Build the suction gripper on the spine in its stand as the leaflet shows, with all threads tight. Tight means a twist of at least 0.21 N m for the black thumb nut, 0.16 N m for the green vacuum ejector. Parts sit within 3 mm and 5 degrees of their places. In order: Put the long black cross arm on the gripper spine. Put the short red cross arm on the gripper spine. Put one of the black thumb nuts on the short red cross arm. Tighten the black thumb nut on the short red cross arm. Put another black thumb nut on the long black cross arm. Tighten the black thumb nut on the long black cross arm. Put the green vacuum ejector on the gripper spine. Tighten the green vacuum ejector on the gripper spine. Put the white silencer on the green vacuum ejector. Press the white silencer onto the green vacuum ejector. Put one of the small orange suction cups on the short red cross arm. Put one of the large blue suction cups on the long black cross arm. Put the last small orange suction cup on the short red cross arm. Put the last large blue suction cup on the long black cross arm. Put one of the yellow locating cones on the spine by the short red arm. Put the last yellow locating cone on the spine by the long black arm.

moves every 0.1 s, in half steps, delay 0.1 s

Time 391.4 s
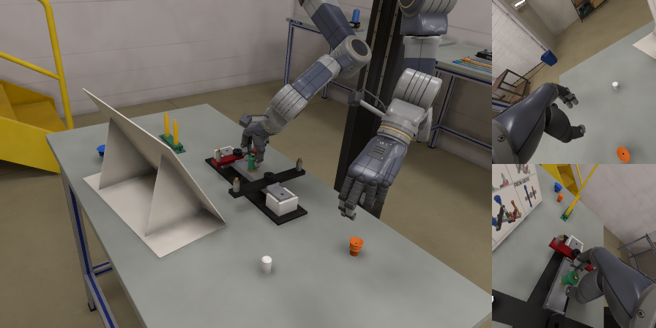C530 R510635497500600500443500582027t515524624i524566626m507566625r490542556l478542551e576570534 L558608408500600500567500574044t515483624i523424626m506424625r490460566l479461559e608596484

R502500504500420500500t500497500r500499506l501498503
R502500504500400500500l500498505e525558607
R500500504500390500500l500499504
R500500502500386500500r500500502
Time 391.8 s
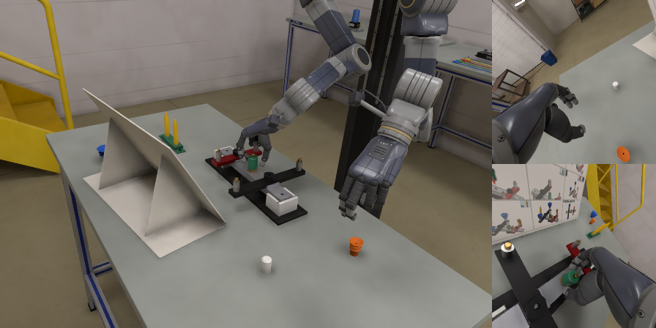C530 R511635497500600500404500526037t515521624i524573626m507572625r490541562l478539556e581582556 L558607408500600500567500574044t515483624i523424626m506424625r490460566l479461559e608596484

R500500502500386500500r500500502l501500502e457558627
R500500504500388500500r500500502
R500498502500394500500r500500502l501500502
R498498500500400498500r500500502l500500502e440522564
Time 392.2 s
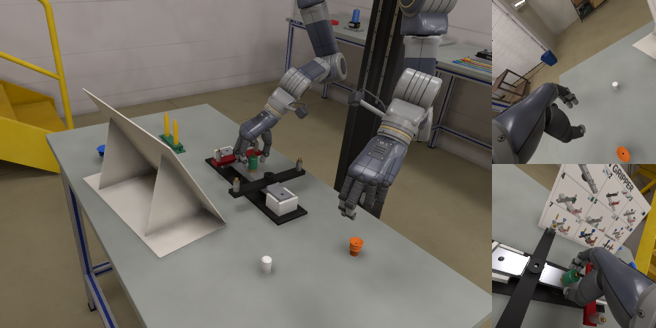C530 R511635497500600500411500454037t515521624i524573626m507572625r490541564l479539558e572591577 L558607408500600500567500574044t515483624i523424626m506424625r490460566l479461559e608595484

R500500502500404498500
R502500504500406498500
R502500504500406498500
R500502504500398498500
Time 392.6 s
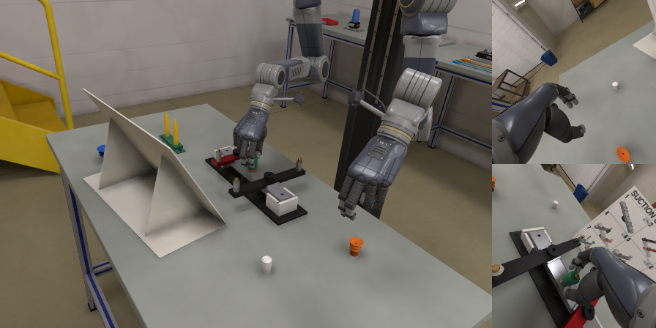C530 R510634497500600501472500404037t515521624i524573626m507572625r490541566l479539560e557595587 L558607408500600500567500574044t515483624i523424626m506424625r490460566l479461559e608595484

R502504506500390498500
R502504506500388498500
R502504508502388498500
R502504508502386498500
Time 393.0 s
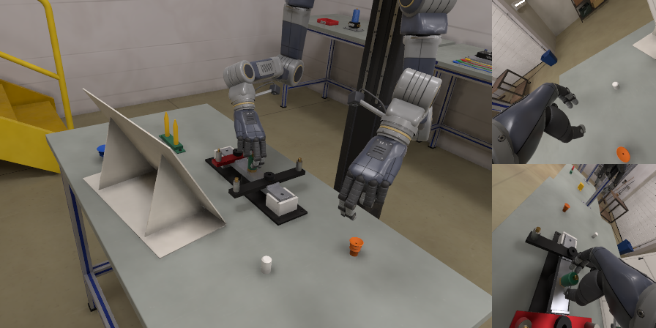C530 R511634496499600500552500415037t515521624i524573626m507572625r490541566l479539560e530595584 L558607408500600500567500574044t515483624i523424626m506424625r490460566l479461559e608595484

R502504508502386496500
R502502508504386498500
R502502508504388498500
R500502508502388498500
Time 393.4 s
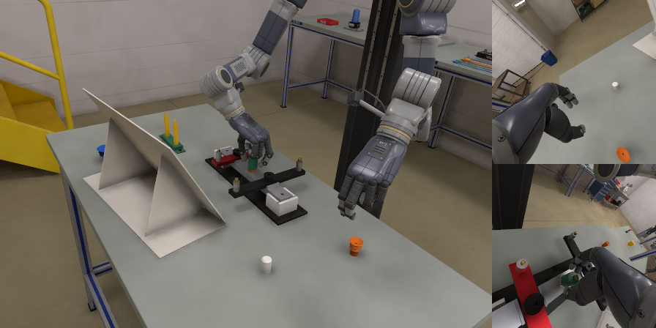C530 R511634497499600500599501484037t515521624i524573626m507572625r490541566l479539560e505584570 L558607408500600500567500574044t515483624i523424626m506424625r490460566l479461559e608595484

R500502506502388498500
R500502506502388500500
R500500504500388500500e484446416
R500498504500388500500
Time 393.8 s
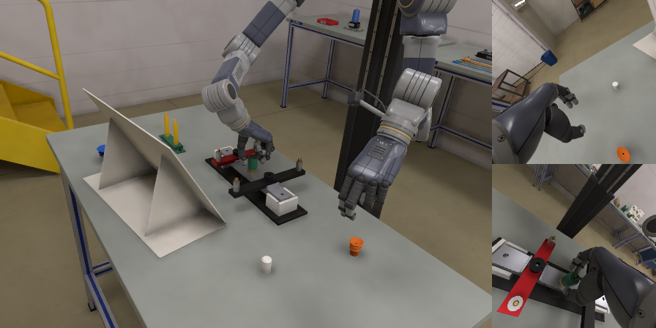C530 R511635497500600500577500564037t515521624i524573626m507572625r490541566l479539560e499572551 L558608408500600500567500574044t515483624i523424626m506424625r490460566l479461559e608596484

R500498504500390500500
R502500504500406500500e497462456
R502500502500428500500e487456466
R500498504500460500500
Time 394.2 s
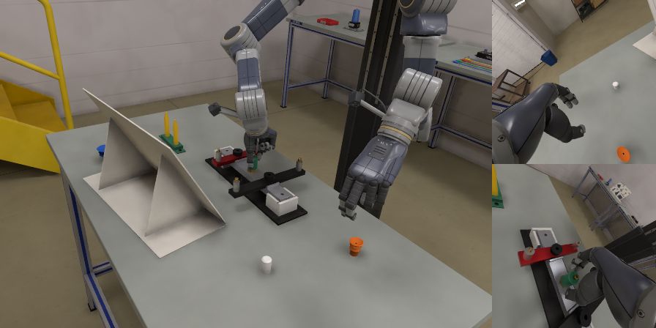C530 R511635497499600500517500598037t515521624i524573626m507572625r490541566l479539560e498564541 L558607408500600500567500574044t515483624i523424626m506424625r490460566l479461559e608595484

R500498504
hold
R500500502500500500500
hold
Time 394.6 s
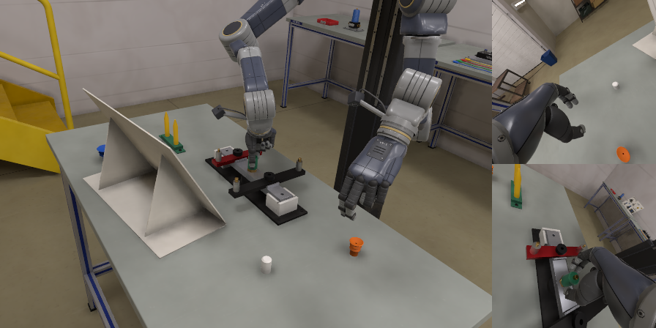C530 R511635497500600500511500599037t515521624i524573626m507572625r490541566l479539560e498563540 L558607408500600500567500574044t515483624i523424626m506424625r490460566l479461559e608596484

hold
hold
hold
Re508514504
Rt500501500i500497500m500499500e514522508
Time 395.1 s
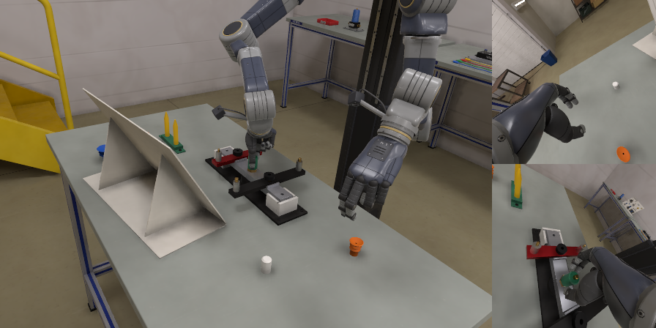C530 R510635497500600500511500599037t515521624i524573626m507572625r490541566l479539560e498564541 L558608408500600500567500574044t515483624i523424626m506424625r490460566l479461559e608596484

R502500504500502500500t500505500i500494500m500495500
R502498502500504500500i500494500
R500500502500506500500t500504500i500494500m500495500e496492496
R500500502500506500500t500504500i500494500m500495500e492488496
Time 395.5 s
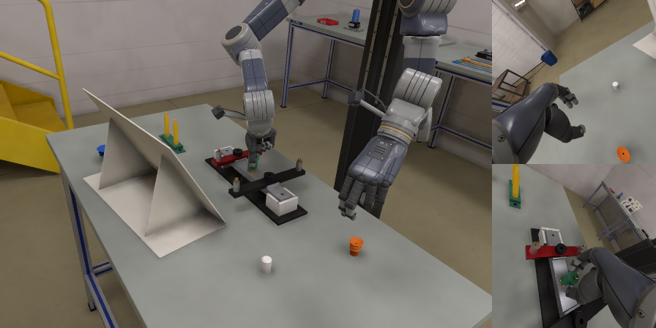C530 R511635497500600500513500599027t515525624i524567626m507568625r490541566l479539560e499566541 L558607408500600500567500574044t515483624i523424626m506424625r490460566l479461559e608596484

R500498504500506500500t500501500i500494500m500495500e492490498
R500498504500506500500t500498500i499498499m500495500e494492498
R500500502498524500500t500501500i499497499m500499500e492490502
R500500502498550500500t501511498i499493498m500497498r500500499l500500499
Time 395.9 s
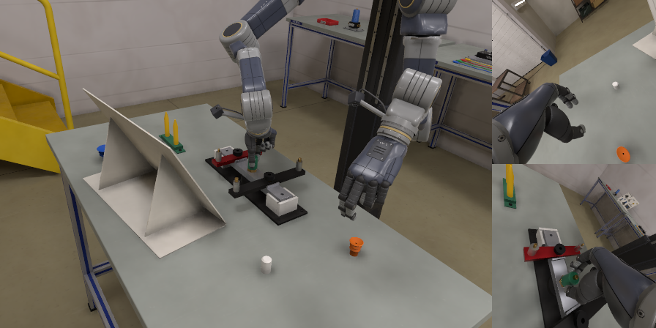C530 R511635497500600500524500597024t515525624i524564626m507563626r490541566l479539560e497564541 L558607408500600500567500574044t515483624i523424626m506424625r490460566l479461559e608595484

R500500502500580500500t502519495i499490497m499493497r500500497l501500497
R502500502500602500500t503522493i498488496m499489495
R502498502500612500500m499490496r500500497l501501497e484534570
R502498504500614500500t504521494i497488497r500500497l501500497
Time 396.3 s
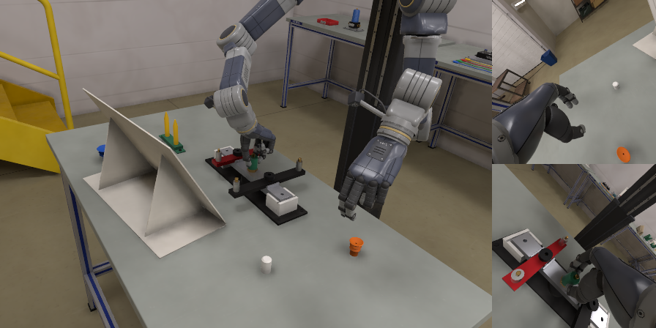C530 R511635497499600500574500567019t514528624i525562625m506563625r490541563l479539557e496567547 L558608408500600500567500574044t515483624i523424626m506424625r490460566l479461559e608595484

R502498504500614500500l500500498
R504498502498614500500i498488496r500500497l500500498
R502500502500614500500
R502500502500614500500t504522493r500501497l500501498
